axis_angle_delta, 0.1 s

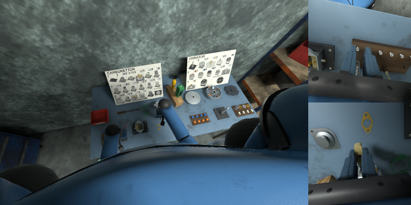R 386 -135 76, 0 -1 -100, 11 99 -1, 14. L 293 176 65, 0 0 -100, -1 100 0, 19. Base. Camera 92 -13 931, 45 -9 -89, -20 -98 0

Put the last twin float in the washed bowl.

right position: -0.7 4.8 0.3; rotation: 0.23 0.15 0.96 2.6; gripper: 0.9
left position: 0.0 0.0 0.0
base: 0.0 0.0 0.0
